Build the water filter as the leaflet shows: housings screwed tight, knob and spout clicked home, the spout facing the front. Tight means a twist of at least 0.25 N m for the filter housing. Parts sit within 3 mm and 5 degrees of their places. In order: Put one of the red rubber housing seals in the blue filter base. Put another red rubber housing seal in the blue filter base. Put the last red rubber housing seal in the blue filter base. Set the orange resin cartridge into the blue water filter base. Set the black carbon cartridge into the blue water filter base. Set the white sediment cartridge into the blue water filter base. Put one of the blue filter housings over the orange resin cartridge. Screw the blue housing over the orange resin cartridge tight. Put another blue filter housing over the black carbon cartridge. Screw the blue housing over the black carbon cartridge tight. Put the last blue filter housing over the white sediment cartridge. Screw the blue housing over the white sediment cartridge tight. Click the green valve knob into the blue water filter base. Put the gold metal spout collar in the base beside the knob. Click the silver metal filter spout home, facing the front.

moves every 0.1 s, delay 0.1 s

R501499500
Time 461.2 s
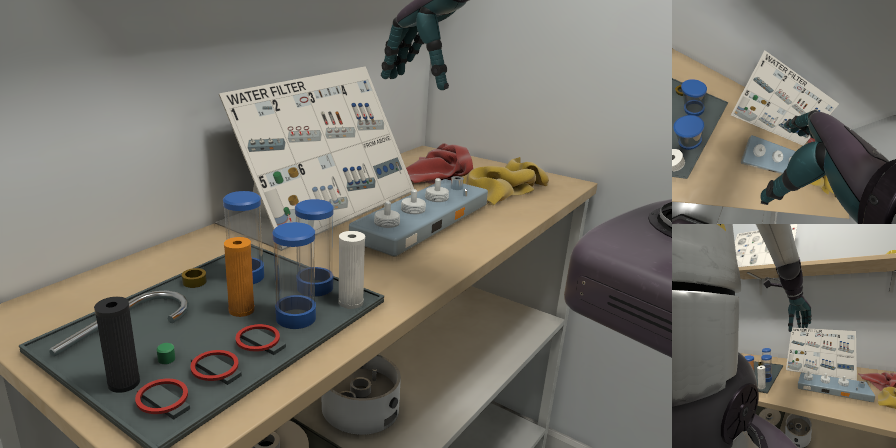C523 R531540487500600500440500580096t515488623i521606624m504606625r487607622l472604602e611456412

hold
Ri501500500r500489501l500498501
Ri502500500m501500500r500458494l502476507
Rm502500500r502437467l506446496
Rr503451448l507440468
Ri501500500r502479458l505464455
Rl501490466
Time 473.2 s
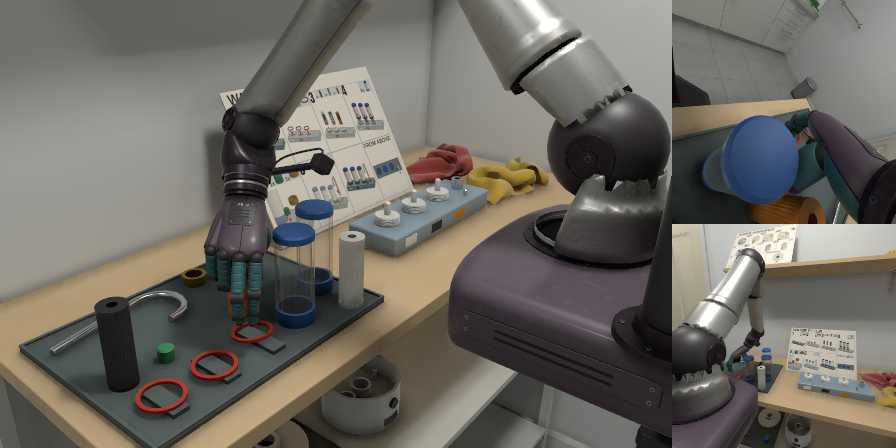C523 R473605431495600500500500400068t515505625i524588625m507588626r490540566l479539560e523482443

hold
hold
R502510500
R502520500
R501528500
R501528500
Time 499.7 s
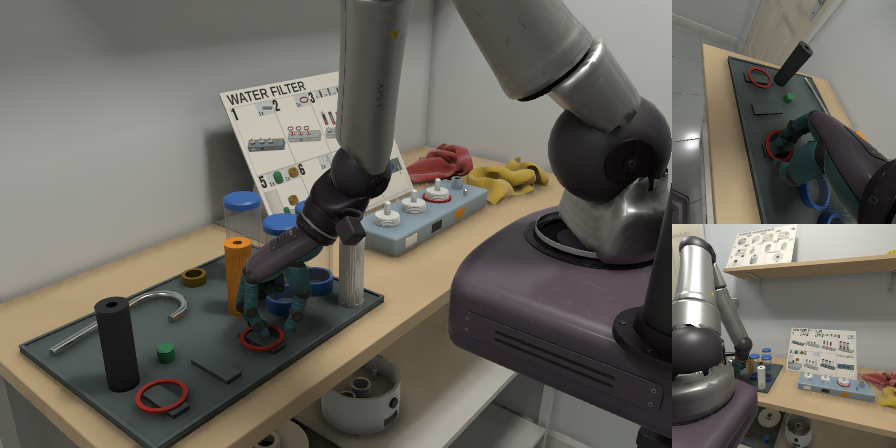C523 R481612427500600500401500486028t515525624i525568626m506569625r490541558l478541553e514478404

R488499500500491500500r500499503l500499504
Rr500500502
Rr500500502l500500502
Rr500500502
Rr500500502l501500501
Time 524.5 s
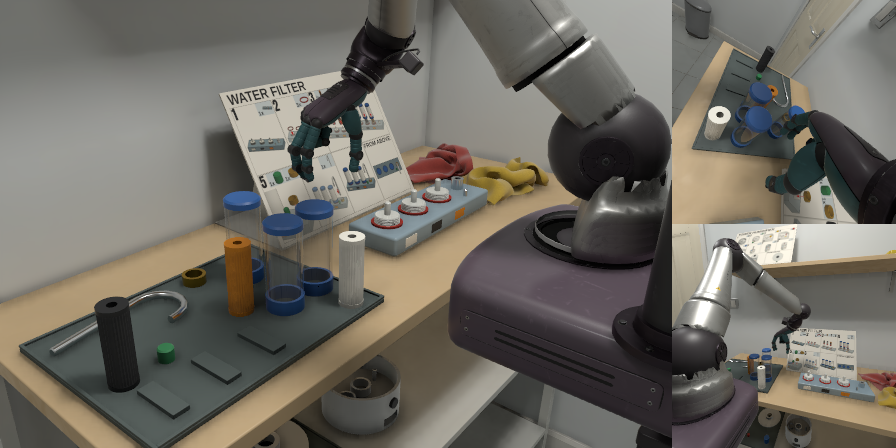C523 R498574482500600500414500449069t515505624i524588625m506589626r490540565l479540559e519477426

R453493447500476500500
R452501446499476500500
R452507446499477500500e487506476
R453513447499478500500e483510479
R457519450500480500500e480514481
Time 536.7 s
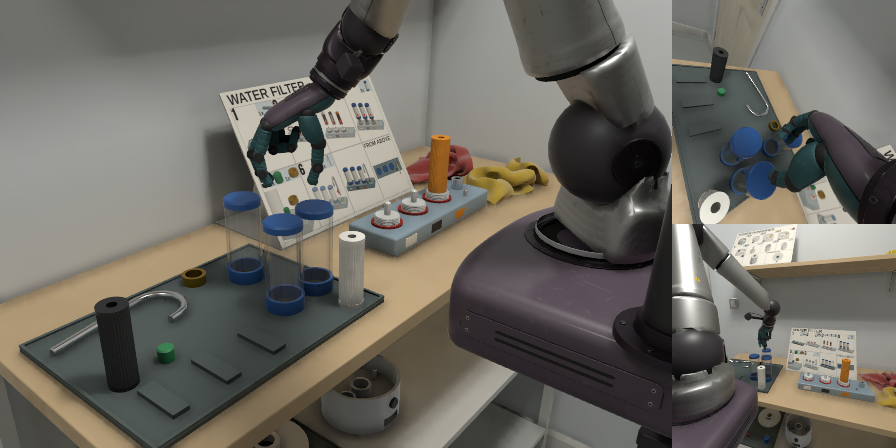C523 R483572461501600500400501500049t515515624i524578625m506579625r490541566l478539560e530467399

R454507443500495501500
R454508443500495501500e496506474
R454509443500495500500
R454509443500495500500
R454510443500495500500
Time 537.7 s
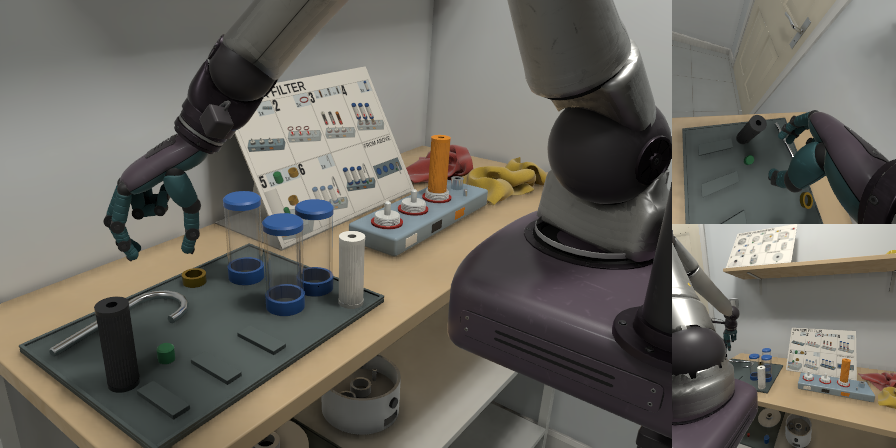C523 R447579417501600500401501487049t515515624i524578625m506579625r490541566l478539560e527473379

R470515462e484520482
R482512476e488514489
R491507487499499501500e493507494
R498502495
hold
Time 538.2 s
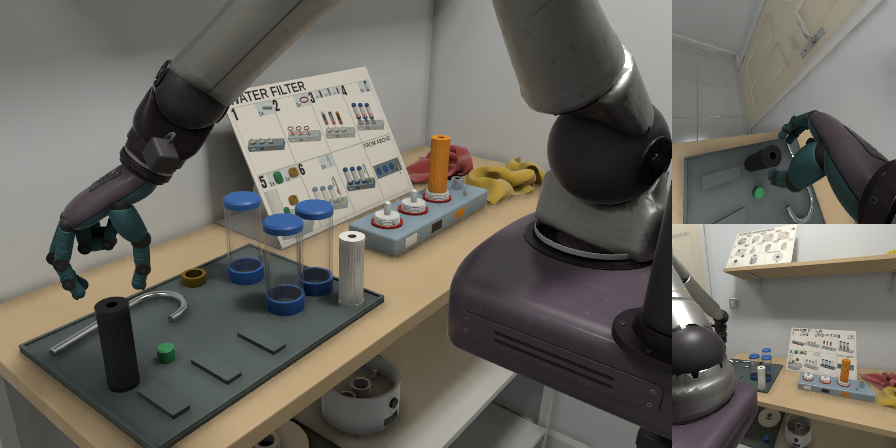C523 R437584405501600500401501483049t515515624i524578625m506579625r490541566l478539560e522479373

hold
hold
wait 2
R502499502
R503499502
hold
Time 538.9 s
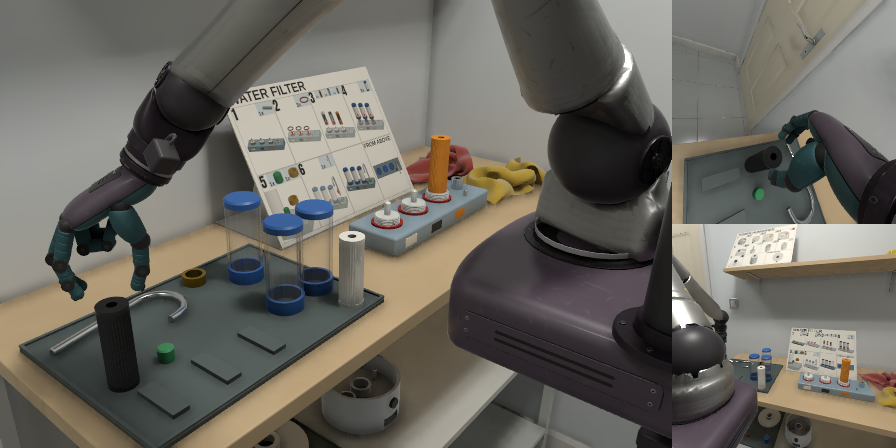C523 R437584405500600500401500483049t515515624i524578625m506579625r490541566l478539560e521479373

hold
hold
hold
R501510500501500500500
R501520500
R501528500
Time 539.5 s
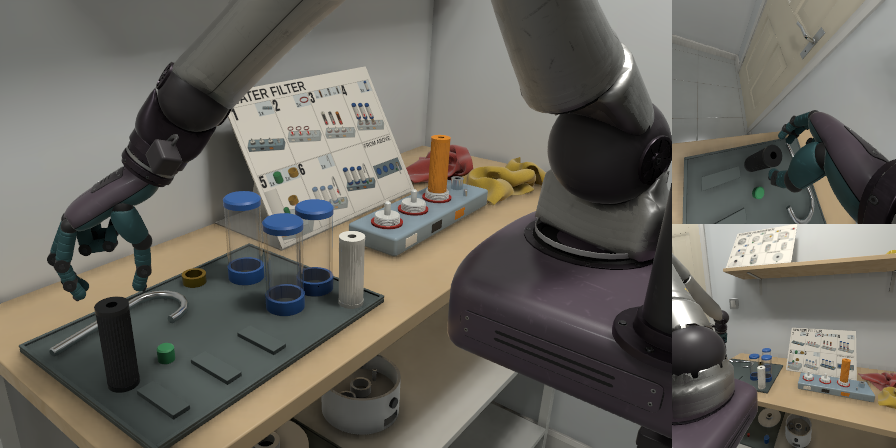C523 R437585405500600500401500483049t515515624i524578625m506579625r490541566l478539560e521479373

R501527500
R502520501
hold
hold
hold
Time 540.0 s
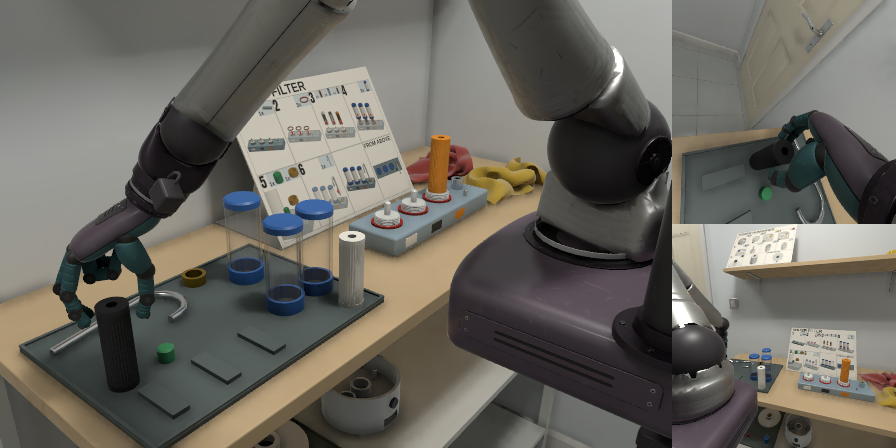C523 R437594405501600500401501483049t515515624i524578625m506579625r490541566l478539560e516483373

hold
Rt500505500i500495500m500495500
hold
Rt500505500i500495500m500495500
Rt500504500i500495500m500495500
Rt500504500i500495500m500495500
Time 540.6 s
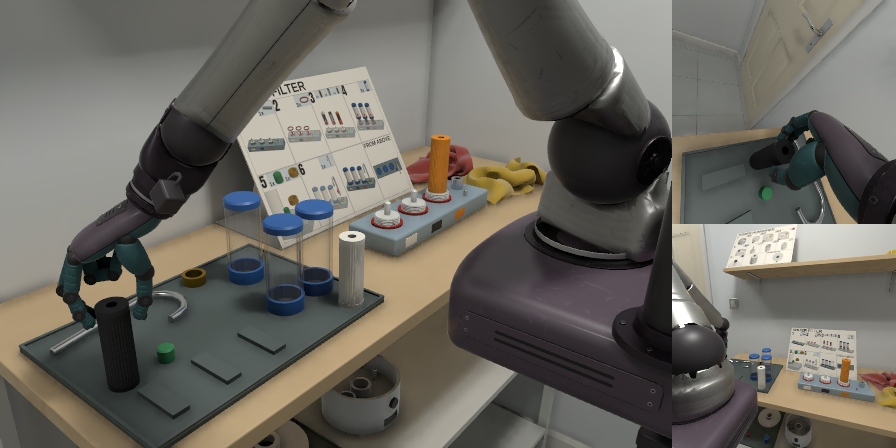C523 R437594405501600500401501483039t515519624i524573625m506574625r490541566l478539560e516483373

Rt500504500i500495500m500495500
Rt500499500i500499500m500495500
Rt500499500m500498500
Rt501509499i499495499m500498499r500500499l501500499
Rt501517496i499492498m500495498r500500497l501500497
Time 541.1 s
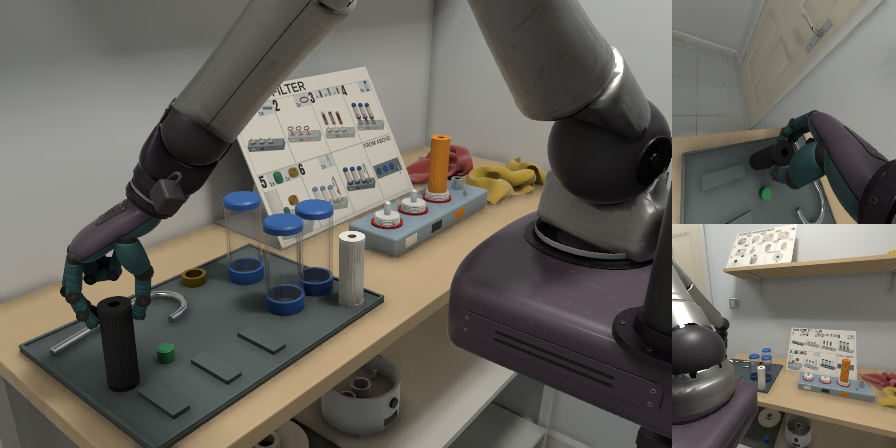C523 R437594405501600500401501483034t515520625i524570626m506567626r490541566l478539560e516483373

R501498500
R502489501t501515497i499491498m500493498r500500497l501500497
R503478502r500500497l501500497
R509463508500501501500t502515497
R515453516500503500500t502516496m500493497r500500497l500500498
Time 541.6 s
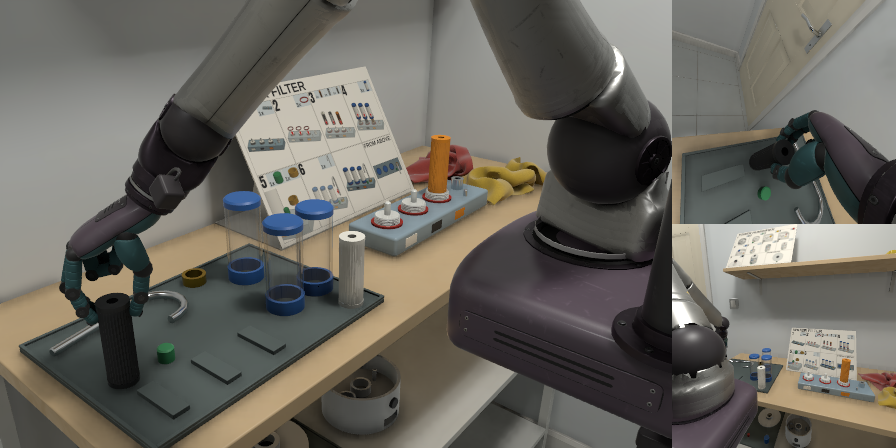C523 R437592405501600500401501483030t515523624i524569625m506567625r490540562l479539556e517482373

R523448526500504500500t502518496i498490498m500492497l500500498
R530448535500506500500t502520495i498489497m500491497r500501497l500501498e536472510
R536453542500507500500t502521495l500501498e536474512
R541457546500508500500e535476514
R543462549500508500500i499489497r500501499l500501499
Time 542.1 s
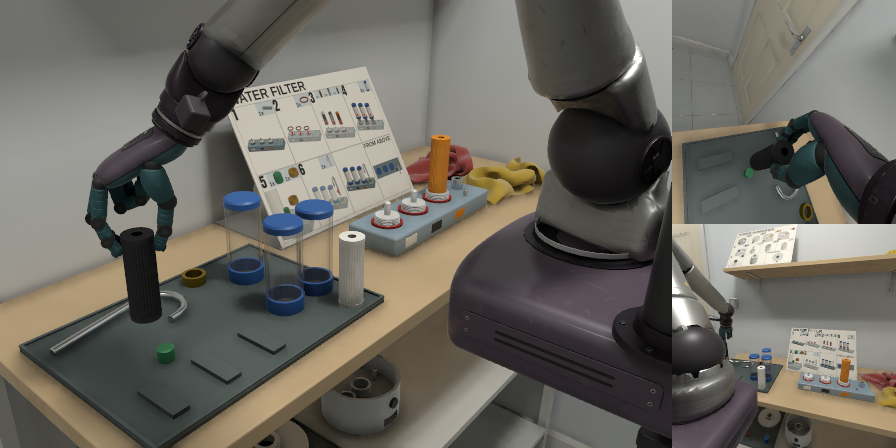C523 R445573415500600500401500489030t515523624i524569625m506567625r490541558l479540552e530472377

R545466551500509500500
R545469551500509500500
R546471552500509499500r499501499l500501499
R546472553500509499500
R547475554500509499500
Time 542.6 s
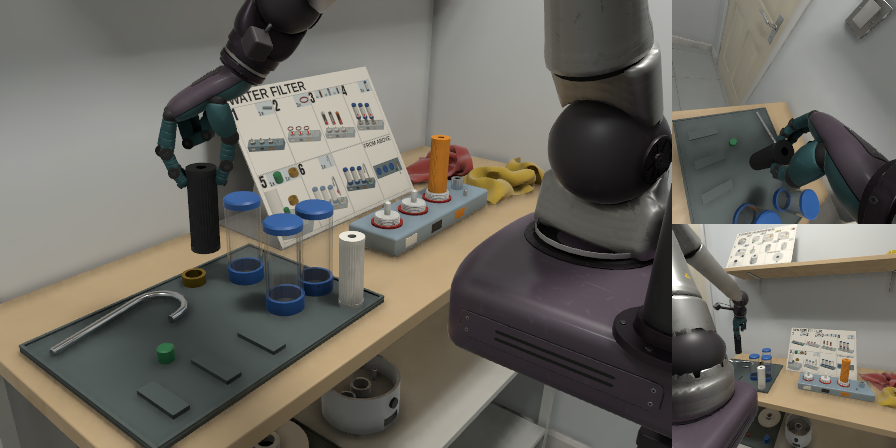C523 R462560434499600500400499500030t515523624i524569625m506567625r490542557l478541551e543463384

R547478555500509500500
R548481555500509500500
R549485556500509500500
R549488557500509500500
R549493557500510500500
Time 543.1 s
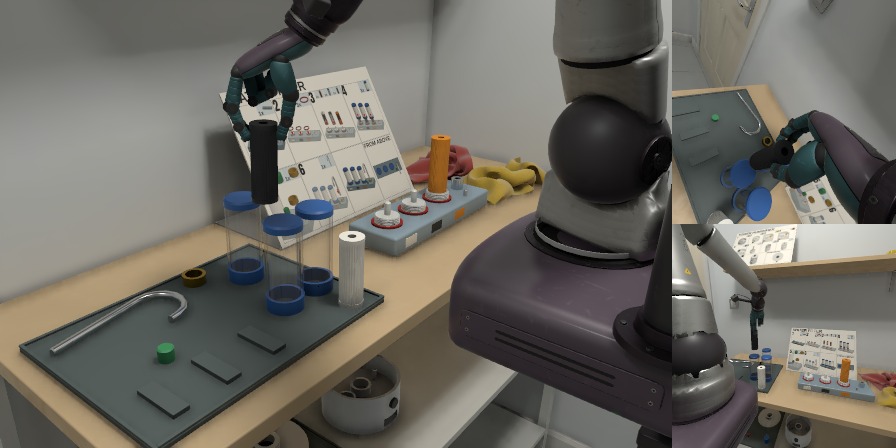C523 R479552456500600500401500512030t515523624i524569625m506567625r490542556l478542551e551459391

R549496557500510500500
R549501557500510499500
R549505557500509499500
R549509557500509500500
R548513556500509500500
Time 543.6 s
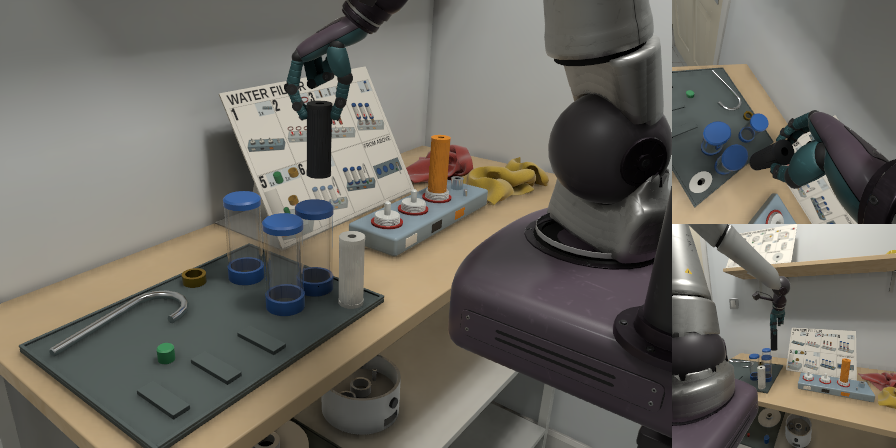C523 R497551478500600500403500525030t515523624i524569625m506567625r490542556l478542551e546460399

R548517555500509500500
R548520555500509500500
R548523554501509500500
R547524554501509500500
R547524553501510500500
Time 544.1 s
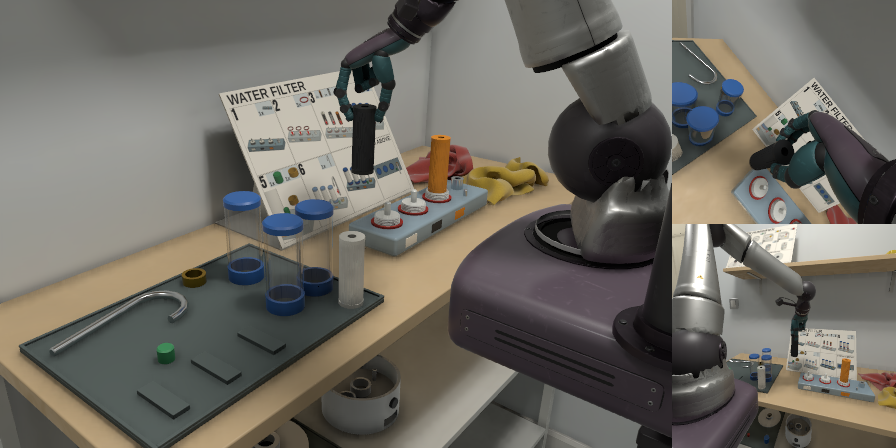C523 R515557500500600500407500536030t515523624i524569625m506567625r490542556l478542551e533466416

R547524553500510500500
R546524552500509501500
R544523550500508501500
R537523542501507500500
R529522532501506500500
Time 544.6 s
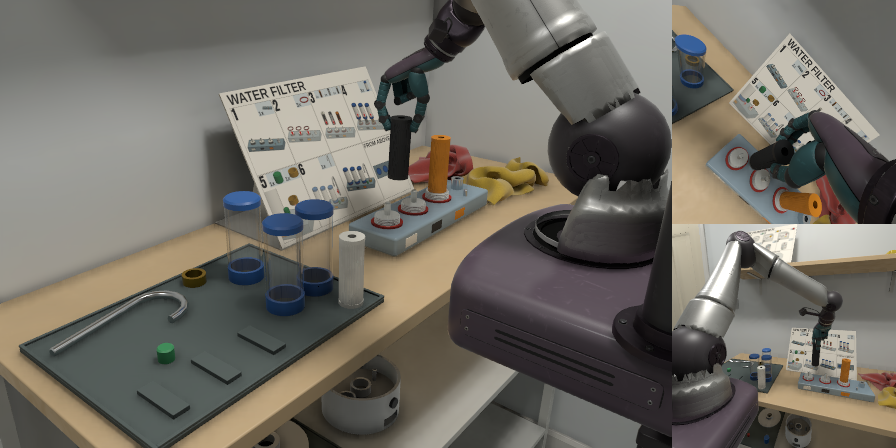C523 R532567521500600500412500547030t515523624i524569625m506567625r490542556l478542551e528476438

R518516519
hold
hold
hold
hold
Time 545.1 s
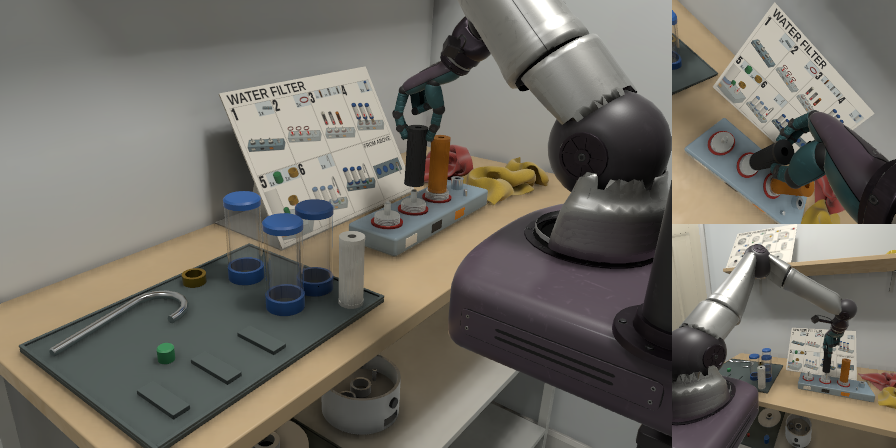C523 R539573529500600500414500552030t515523624i524569625m506567625r490542556l478542551e529481448

hold
hold
R500499499
R500499498
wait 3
R501505499499500500500
R501511499
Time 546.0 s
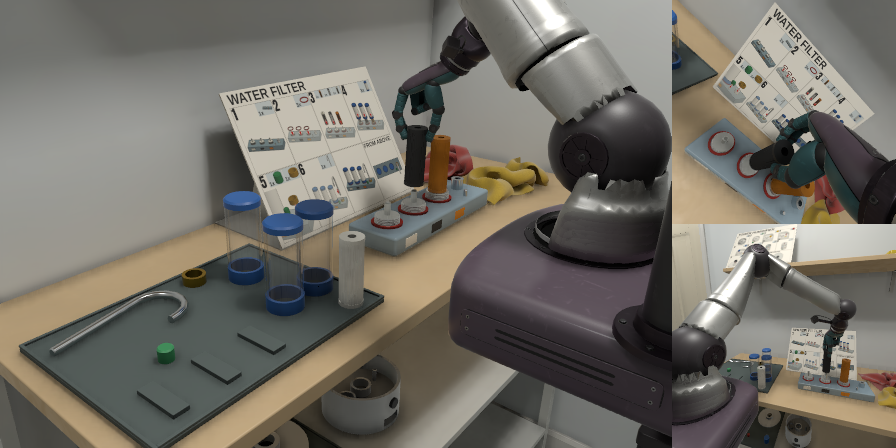C523 R539573529500600501415500552030t515523624i524569625m506567625r490542556l478542551e529481448

R501517500
R501519500
R501519499
R501517499
R501512499
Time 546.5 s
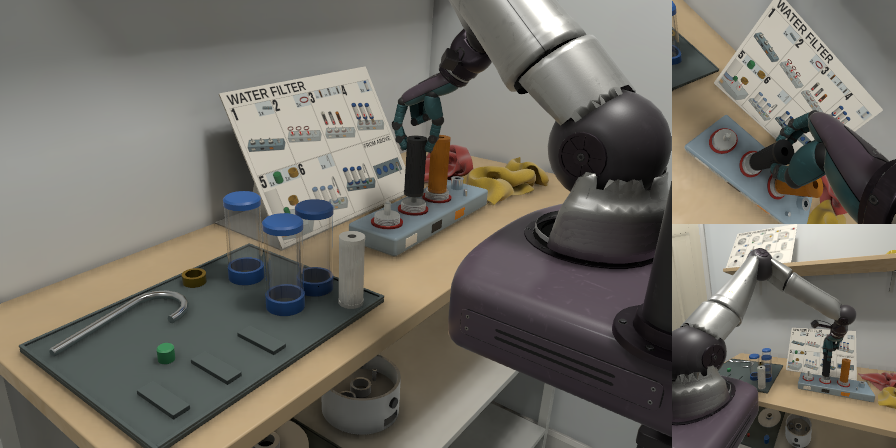C523 R539578529500600500415500552030t515523624i524569625m506567625r490542556l478542551e528484451

hold
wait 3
Rt501511498i499494499m500495499
R500499499500501500500t500499500i500499500m500499500
R500498499t500498500i500502500m500502500
R500495499t500496500i500504500m500504500
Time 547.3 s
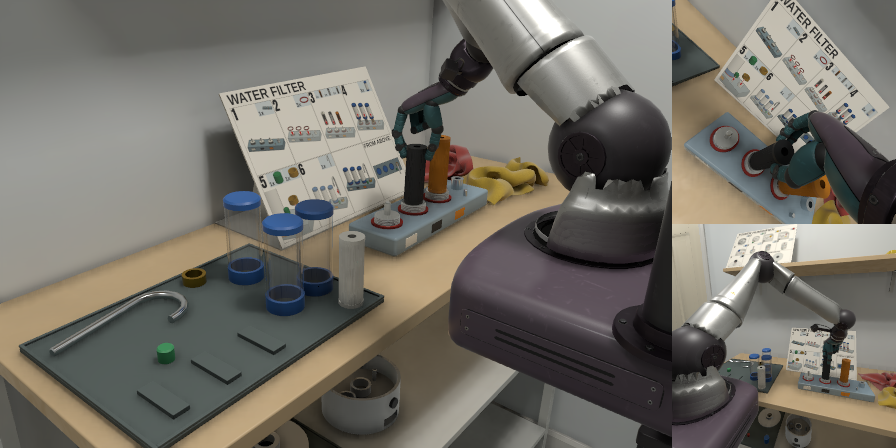C523 R539582529500600500415500552031t515522625i524569626m506568626r490542556l478542551e528485452

R501485499t500492500i500510500m500511500r500499502l500499501
R501473499500499500500t500494500r501497503l501497503
R501461499t500497500i499504500r500499506l501498505
R501454499r500499504
R501455499l500500502
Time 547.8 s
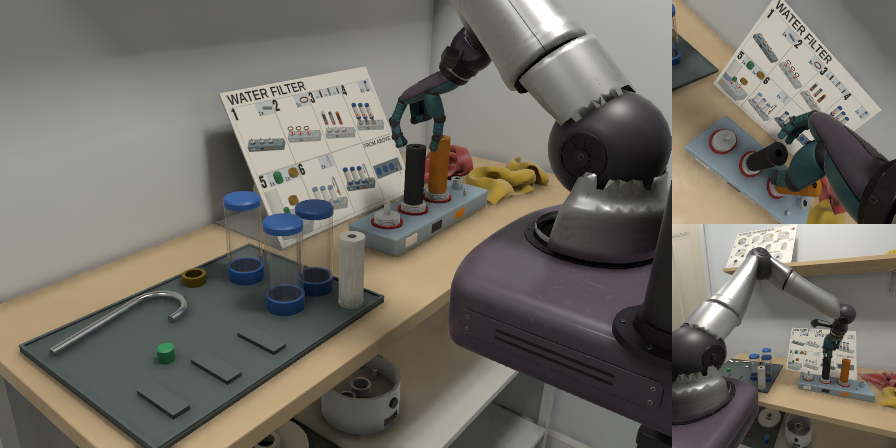C523 R539575529500600500415500552049t515515625i524579626m506579626r490540560l479539554e529482449

R501461499r500500502l500500503
R501474499r500500502
Rm500499500r500500502l500500503
Rr500500502
Rr500500502
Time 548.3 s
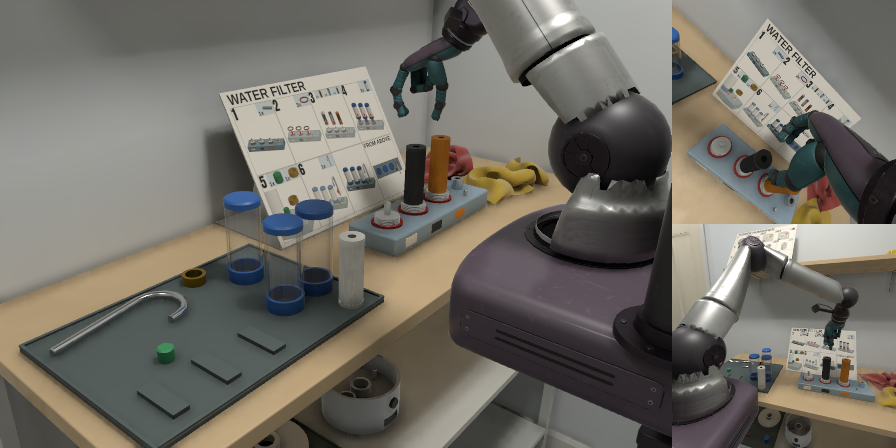C523 R539562529500600500415500552049t515515625i524578626m506579626r490540564l478539558e531478444

hold
Rr500500501l501500500
hold
R501499500501500501500
R502499502503501500500
R503499505506502500500e497501498
R506499509509504500500e495501496
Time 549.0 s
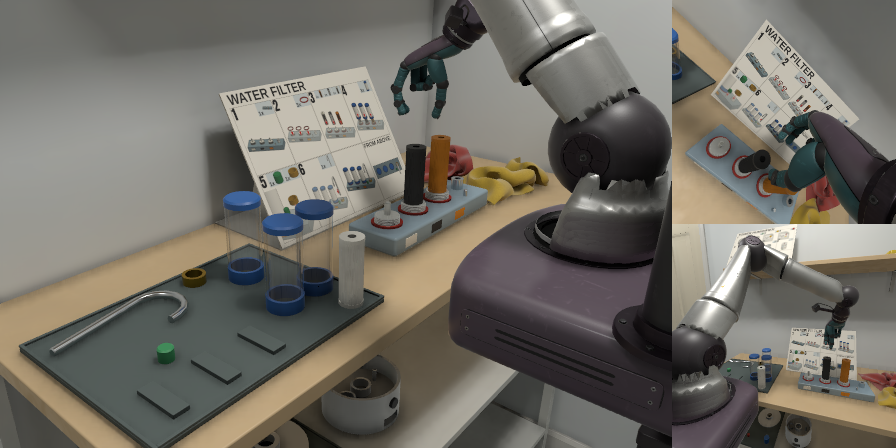C523 R539562530500600501415499552049t515515625i524578626m506578626r490540566l479539559e531477444

R509499513513506499500e494500495
R513498516516508498500e495499493
R520496518519511496500e494498490
R523493520521513495500e494498489
R524489523523514494500e493498489
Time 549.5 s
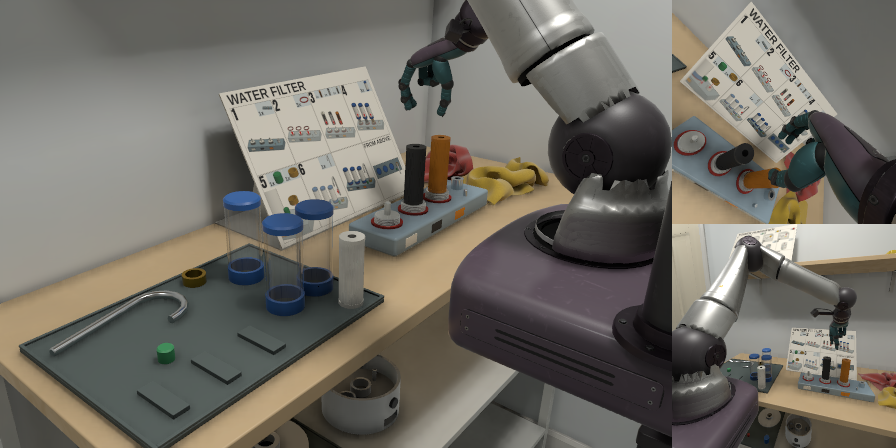C523 R544561536503598519420491559049t515515625i524578626m506578626r490540566l479539559e529477442

R525484526525515493500e493499489
R528481526525517492500e492499489
R535479522524520490500e492499488
R542479516522523489500e491499487
R550481508519526487500e491499486
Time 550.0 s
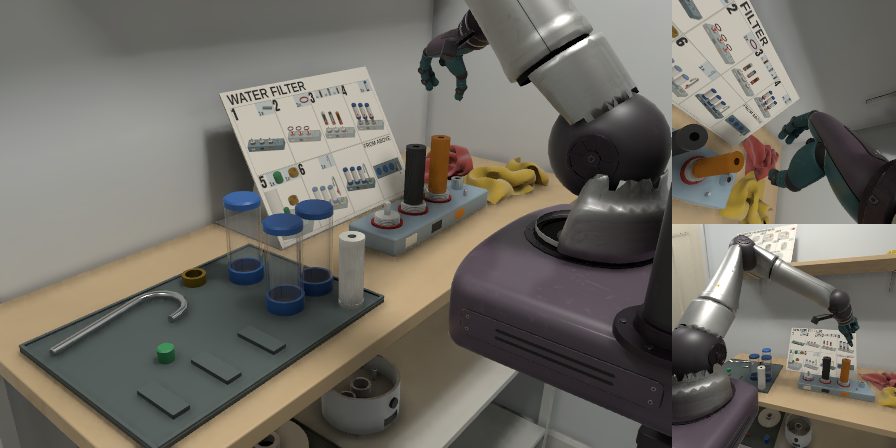C523 R555554547519586547433477570049t515515625i524578626m506578626r490540566l479539559e527477438

R557484497515530487500e491500485
R561489485510532486500e491500484
R564496472505535487500e490500483
R555499468501533490500e491500485
R539499474498529494500e491501488
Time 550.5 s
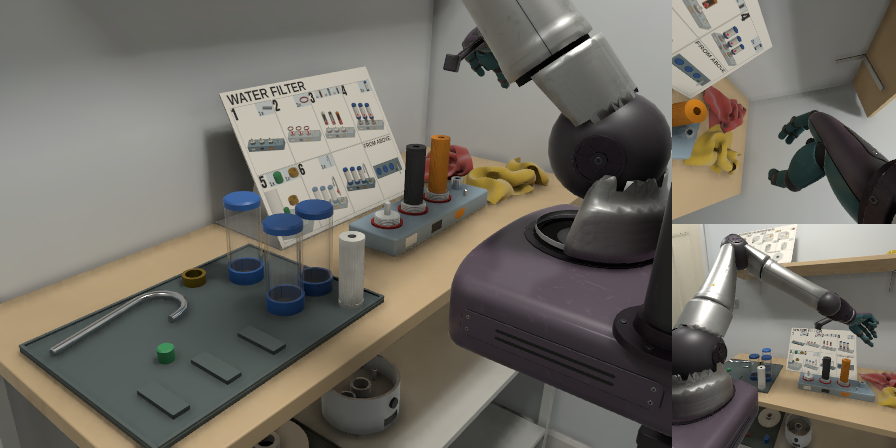C523 R578549545552572546461473588049t515515625i524578626m506578626r490540566l479539559e524476432

R521499482497523498500e492502492
R510502487495519501500e494503495
R504507487493517505500e496502497
R499513485491515508500e497502498
R492517484489513512500e498501498
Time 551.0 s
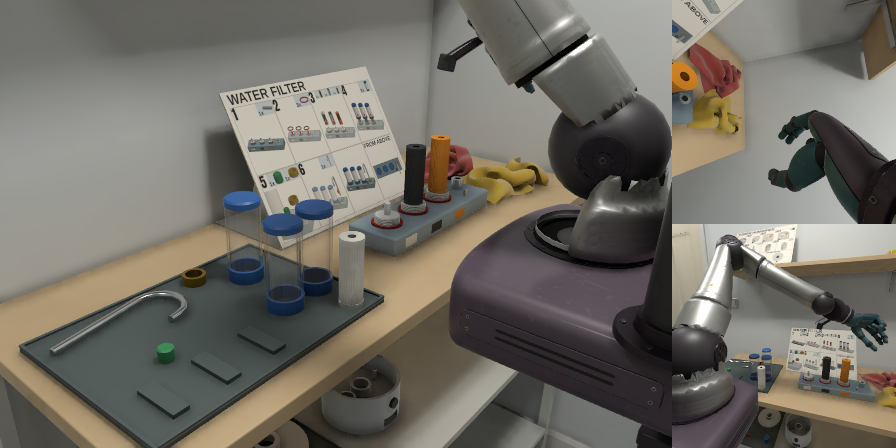C523 R587550537564573524488478597049t515515625i524578626m506578626r490540566l479539559e522476429

R483521483488510515500e498501498
R476522485488506517500e499501499
R468522487488502519500e499500499
R463520490488499520500e500500499
R457517492489496521500e500500499
